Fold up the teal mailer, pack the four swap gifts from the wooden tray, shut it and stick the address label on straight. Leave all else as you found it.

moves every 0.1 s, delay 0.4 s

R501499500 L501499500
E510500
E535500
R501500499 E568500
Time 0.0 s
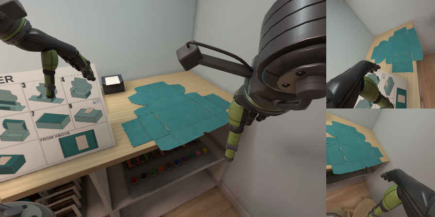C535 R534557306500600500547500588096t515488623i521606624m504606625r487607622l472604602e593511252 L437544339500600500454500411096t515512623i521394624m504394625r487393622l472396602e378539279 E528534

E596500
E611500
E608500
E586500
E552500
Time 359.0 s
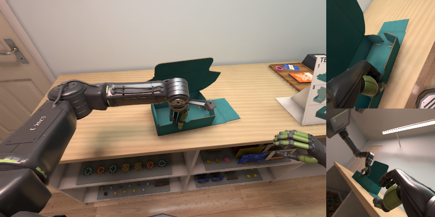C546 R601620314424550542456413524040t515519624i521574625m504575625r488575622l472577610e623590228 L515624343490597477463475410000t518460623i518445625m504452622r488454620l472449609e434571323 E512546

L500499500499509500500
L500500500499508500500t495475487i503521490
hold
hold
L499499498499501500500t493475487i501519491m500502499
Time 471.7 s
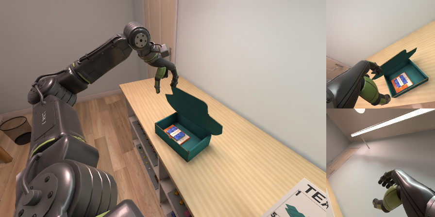C536 R624557228514543589507410542044t514517624i521577625m504577625r488577622l473580609e570543121 L500570382500600500424500435066t515494625i523412626m507413626r490460566l479461559e420555339 E549536

B500500466
B500500458
B500500451
B500500445
B500500440
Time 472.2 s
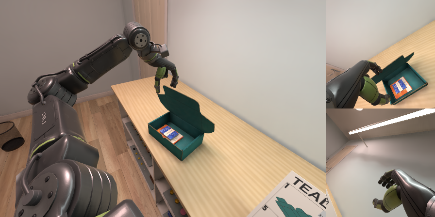C536 R624557228514543589507410542044t514517624i521577625m504577625r488577622l473580609e571543122 L500570382500600500424500435066t515494625i523412626m507413626r490460566l479461559e418555338 E549536

B499500434
B499500430
B500500426
B500500423
B500500421
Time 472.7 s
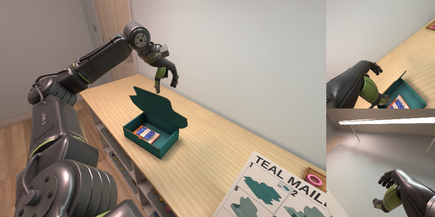C536 R624557228514543589507410542044t514517624i521577625m504577625r488577622l473580609e570543121 L500570382500600500424500435066t515494625i523412626m507413626r490460566l479461559e420555339 E549536

B500500419
B500500418
B500500418
B500499418
B499499421
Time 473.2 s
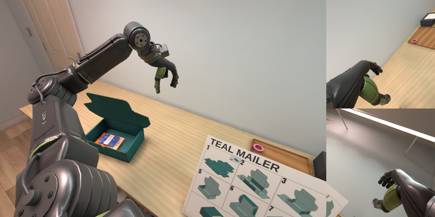C536 R624557228514543589507410542044t514517624i521577625m504577625r488577622l473580609e573543123 L500570382500600500424500435066t515494625i523412626m507413626r490460566l479461559e416555337 E549536

B499500423
B500500426
B500500430
B500500434
B500500439
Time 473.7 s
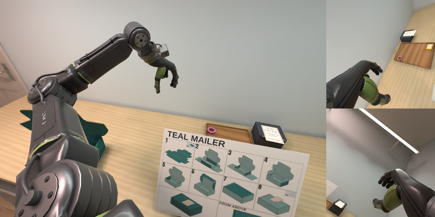C536 R624557228514543589507410542044t514517624i521577625m504577625r488577622l473580609e573543123 L500570382500600500424500435066t515494625i523412626m507413626r490460566l479461559e417555337 E549536

B500500446
B499500452
B500500458
B500500465
B500500473
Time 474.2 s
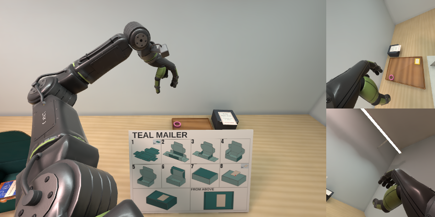C536 R624557228514543589507410542044t514517624i521577625m504577625r488577622l473580609e572543122 L500570382500600500424500435066t515494625i523412626m507413626r490460566l479461559e418555337 E549536

B500500481
B500500489
hold
hold
hold
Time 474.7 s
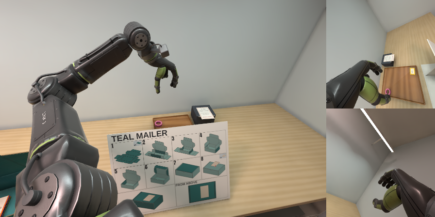C536 R624557228514543589507410542044t514517624i521577625m504577625r488577622l473580609e571543121 L500570382500600500424500435066t515494625i523412626m507413626r490460566l479461559e419555339 E549536

L501502502500499500500
L503511509498494500500
L506526521496487499500
L506544532495480499500
L503560540495474499500
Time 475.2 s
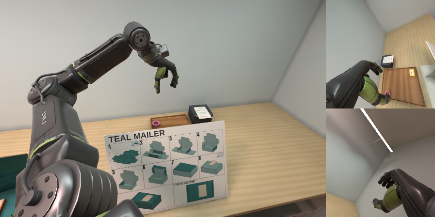C536 R624557228514543589507410542044t514517624i521577625m504577625r488577622l473580609e570544121 L500570382500600500424500434066t515494625i523412626m507413626r490460566l479461559e420555339 E549536

L497572544497471500500e513502507
L489579543500472501500
Re500501500 L481579538503474502500e513504507
L474575530505478502500
L473561523506484502500e509507505
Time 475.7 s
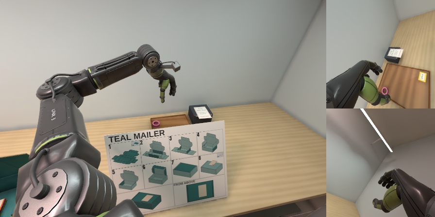C536 R624557228514543589507410542044t514517624i521577625m504577625r488577622l473580609e570544121 L503593398502600492451494413066t515494625i523412626m507413626r490460566l479461559e424556341 E549536

L475548514505489502500
L483529508504494501500
Re499500500 L491514503e503500501
L497503500501499500500
hold
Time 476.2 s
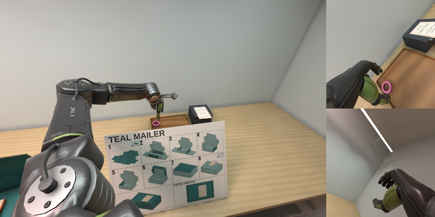C536 R624558228514543589507410542044t514517624i521577625m504577625r488577622l473580609e570544121 L492630414501600497487497401066t515494625i523412626m507413626r490460566l479461559e431559345 E549536

hold
hold
hold
hold
L501498499
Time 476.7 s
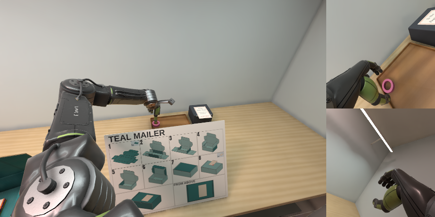C536 R624557228514543589507410542044t514517624i521577625m504577625r488577622l473580609e570543121 L488637417500600500493500400066t515494625i523412626m507413626r490460566l479461559e432559346 E549536

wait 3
L499506499500498500500t500497500m499502500
L498514499500496500500t500493500i500503500m499504499r500500498l500500498
L498515500500496500500t500498500i500501500m500502500r500500499l500499500
L499513500500496500500t500492500i500504500m500504500r500500498l500500499
L499511500500497500500t500503500i501500500m500499500r500500501l500500501
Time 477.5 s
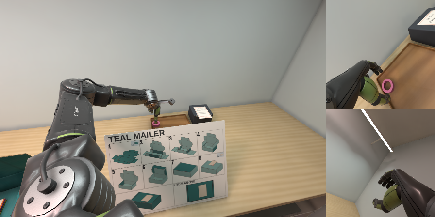C536 R624557228514543589507410542044t514517624i521577625m504577625r488577622l473580609e570543121 L488637417500600500493500400066t515494625i523412626m507413626r490460566l479461559e432559346 E549536

L500509499t500503500
L500507499i500499500
L499507499
L499506499
L500504499
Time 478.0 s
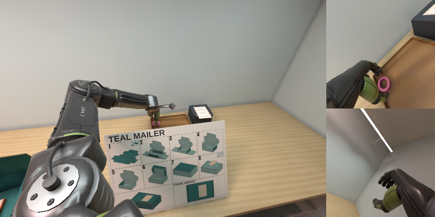C536 R624557228514543589507410542044t514517624i521577625m504577625r488577622l473580609e570543121 L487645417500600500499500400056t515487625i523415626m506417625r490460565l479461559e435561347 E549536

L500501500
hold
L500499499
Lt500495500i500504500m500505500
hold
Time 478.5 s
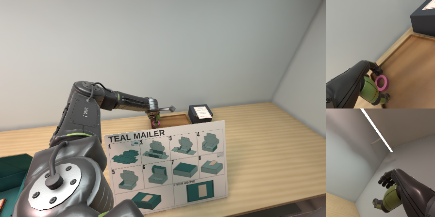C536 R624557228514543589507410542044t514517624i521577625m504577625r488577622l473580609e570543121 L487649417500600500499500400062t515492625i523414626m506415625r490460566l479461559e437562348 E549536

Li500504500
Lt500497500i500501500
Lt500492499i500504499m500504499r500500498l500500498
Lt500496500i500505500m500505500r500500501l501500500
Lt500496500i500505500r500500501l500500501
Lt500497500i500505500m500504500
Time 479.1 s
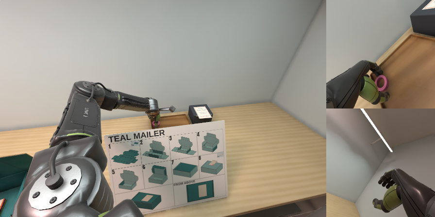C536 R624557228514543589507410542044t514517624i521577625m504577625r488577622l473580609e570543121 L488649417500600500499500400054t515487625i523418626m506419625r490460566l479461559e437562348 E549536

Lt500496500i500505500m500504500
Lt500501500i500505500m501500500
Li500505500m500499500
Lt500495499i500501499m500502499r500500499l501500499
Lt501486498i500503499m500506499r500500497l501500497
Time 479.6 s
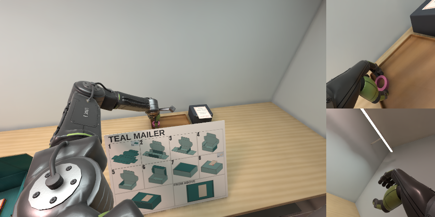C536 R624557228514543589507410542044t514517624i521577625m504577625r488577622l473580609e570543121 L488649417500600500499500400043t515482624i523424625m506424625r490460566l479461560e437562348 E549536

Lt501480496i499505499m500509498
Li499507499r500500497l501500497
Li499509499m499510498r500500497l501500497
Lr500500497
Lr500500497l500500498
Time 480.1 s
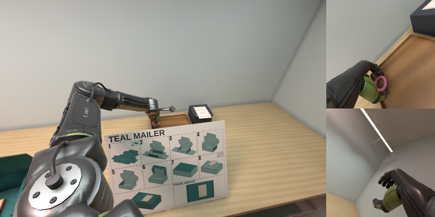C536 R624557228514543589507410542044t514517624i521577625m504577625r488577622l473580609e570543121 L488649417500600500499500400039t515480624i524428625m506425625r490460565l479461559e437562348 E549536

L500497500i499508498r500500497l500500498
L500495500
L500491499r500499498l500499498
L501489498
L502486497500502500500
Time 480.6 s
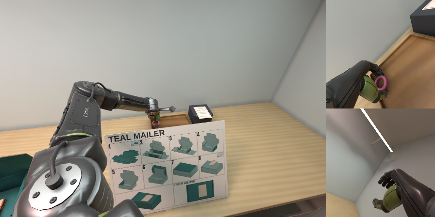C536 R624557228514543589507410542044t514517624i521577625m504577625r488577622l473580609e570543121 L488649417500600500499500400037t515479624i524428626m506425625r490460560l480461555e437562348 E549536

L502482495500504500500r500499498l500499499
L504476490500508500500
L506471486500511500500
L507469484500512500500r499498499l500499499
L507469482500513500500
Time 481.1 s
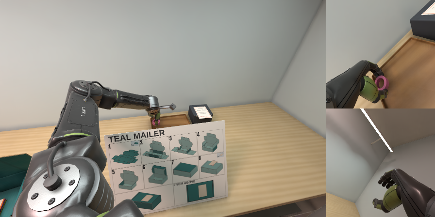C536 R624557228514543589507410542044t514517624i521577625m504577625r488577622l473580609e570543121 L488645416500600500498500400037t515479624i523428625m506426625r490459558l479460552e435561347 E549536

L508468482500514500500
L508467482500514500500
L509467481499513500500
L509467481499513500500
L508467482500514500500
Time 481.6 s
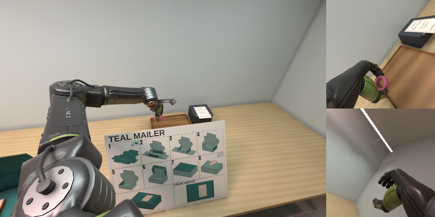C536 R624557228514543589507410542044t514517624i521577625m504577625r488577622l473580609e570543121 L491632410500600500481500402037t515479624i523428625m506426625r490458556l478458551e426559343 E549536

L507467484500513500500
L506467486499511500500
L505468488499510500500
L505468489500509500500
L505468490500508500500
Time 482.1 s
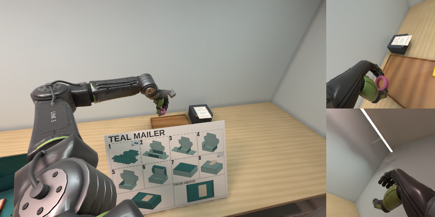C536 R624557228514543589507410542044t514517624i521577625m504577625r488577622l473580609e570543121 L496612399500600501454500411037t515479624i523428625m506426625r490457556l478458550e419559338 E549536

L505467490499508500500
L504466489499508500500
L504464486500508500500
L503463484500509500500
L502461482500509500500
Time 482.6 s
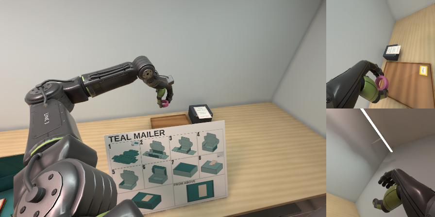C536 R624557228514543589507410542044t514517624i521577625m504577625r488577622l473580609e570543121 L499594393500600501438500421037t515479624i523428625m506426625r490457556l478458550e418558338 E549536

L501463482500508500500e504490502
Re500501499 L501477488500505500500
L500492495
hold
L499499500499500500500
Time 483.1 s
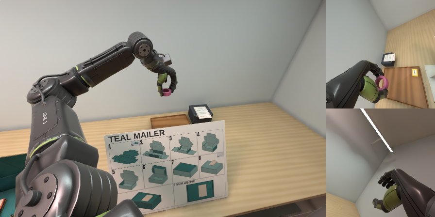C536 R624557228514543589507410542044t514517624i521577625m504577625r488577622l473580609e570543121 L501577386500600500427500431037t515479624i523428625m506426625r490457556l478458550e420556339 E549536

hold
L500500500
hold
B500500503
Lm501510497 B500500510
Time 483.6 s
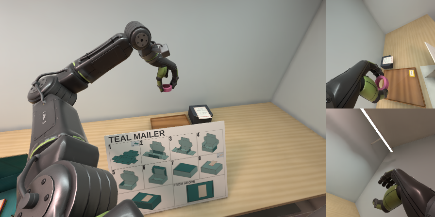C536 R624558228514543589507410542044t514517624i521577625m504577625r488577622l473580609e570544121 L501570382500600500423500436037t515479624i523428625m506426625r490457556l478458550e420555339 E549536

B500500519
B500500527
B500500534
B500500542
B500500548
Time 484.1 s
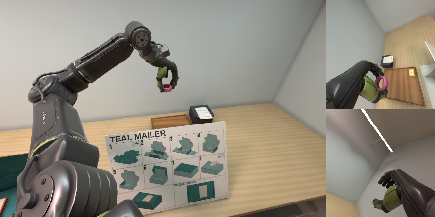C536 R624558228514543589507410542044t514517624i521577625m504577625r488577622l473580609e570544121 L501570382500600500423500436037t515479624i524428625m506426625r490457556l478458550e420555339 E549536

B500500554
B500500560
B500500566
B500500570
B500500574
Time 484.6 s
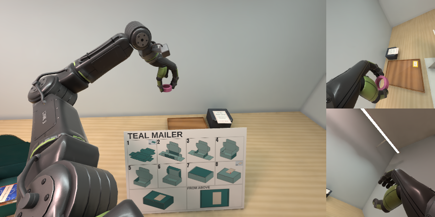C536 R624558228514543589507410542044t514517624i521577625m504577625r488577622l473580609e570544121 L501570382500600500423500436037t515479624i524428625m507426625r490457556l478458550e420555339 E549536

B500500577
B500500579
B500500580
B500500582
B500500582
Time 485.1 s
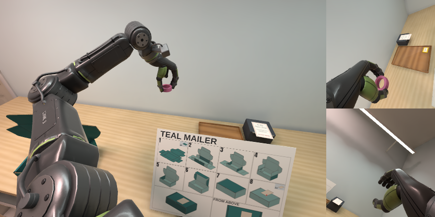C536 R624558228514543589507410542044t514517624i521577625m504577625r488577622l473580609e570544121 L501570382500600500423500436037t515479624i524429625m507426625r490457556l478458550e420555339 E549536

B500500582
B500500580
B500500578
B500500575
Lt502484497 B500500572
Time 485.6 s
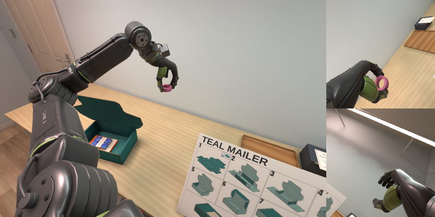C536 R624558228514543589507410542044t514517624i521577625m504577625r488577622l473580609e570544121 L501570382500600500423500436037t515479624i524429625m507426625r490457556l478458550e420555339 E549536

B500500567
B500500562
B500500557
B500500551
B500500545
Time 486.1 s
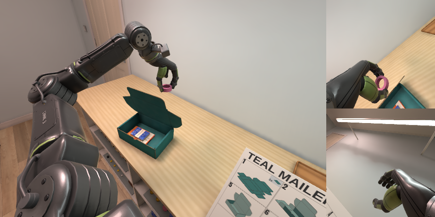C536 R624558228514543589507410542044t514517624i521577625m504577625r488577622l473580609e570544121 L501570382500600500423500436037t515479624i524429625m507426625r490457556l478458550e420555339 E549536

B500500538
B500500531
B500500522
B500500515
hold
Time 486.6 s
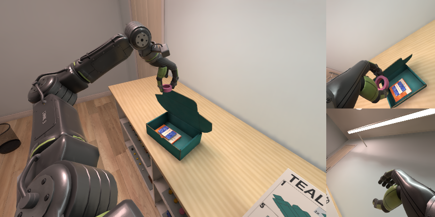C536 R624558228514543589507410542044t514517624i521577625m504577625r488577622l473580609e572544122 L501570382500600500423500436037t516479624i524429625m507426625r490457556l478458550e419555338 E549536

hold
hold
hold
L504511495
L508524490
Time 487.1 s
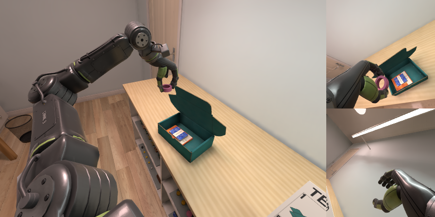C536 R624558228514543589507410542044t514517624i521577625m504577625r488577622l473580609e570544121 L501570382500600500423500436037t516479624i524429625m507426625r490457556l478458550e420555339 E549536

L510530489500501500500
L511529491
L512530491
L512530491
L512530492501501500500
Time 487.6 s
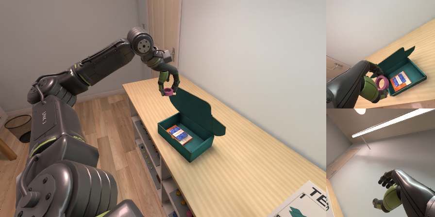C536 R624558228514543589507410542044t514517624i521577625m504577625r488577622l473580609e570544121 L503573381500600500423500436037t516479624i524429625m507426625r490457556l478458550e419556339 E549536

L513529494
L515528495
L516528496
L517529496
L518529497
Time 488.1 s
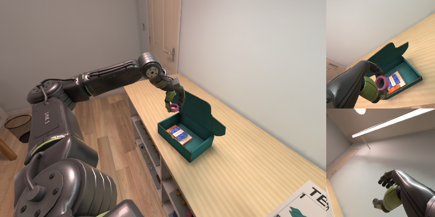C536 R624558228514543589507410542044t514517624i521577625m504577625r488577622l473580609e570544121 L510592375500600500422500437037t516479624i524429625m507426625r490457556l478458550e419558339 E549536

L519529498
L520529499e521498510
L521530500
L522530500
L521531500
